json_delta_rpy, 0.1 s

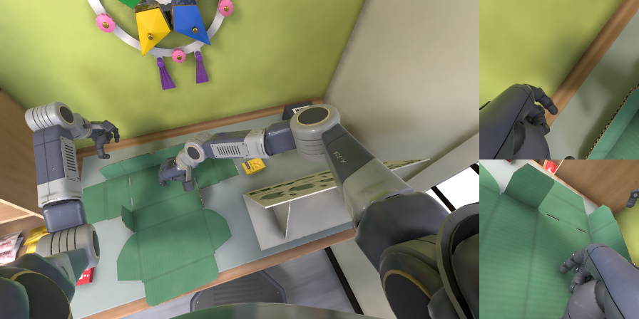R 447 180 866, 0 1 -100, 11 99 1, 48, tips 14 4 124, 14 90 126, 6 44 74, -10 40 66, -21 39 59. L 560 381 954, -16 8 -98, -98 10 17, 41, tips 15 -9 117, 15 -87 120, 6 -44 74, -10 -40 66, -21 -39 60. Base. Head -6 57. Camera 98 -7 1537, 54 -5 -84, -10 -99 0

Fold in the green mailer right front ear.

{"right": {"position": {"x": 0.1, "y": 0.4, "z": -0.1}, "grip": 0.53}, "left": {"position": {"x": 5.7, "y": 11.8, "z": -4.1}, "rotation": {"roll": -1.7, "pitch": -2.3, "yaw": -0.7}, "grip": 0.49, "thumb": {"thumb_x": -0.2, "thumb_y": 0.9, "thumb_z": 0.5}, "index": {"index_x": -0.2, "index_y": -1.7, "index_z": 0.5}}}
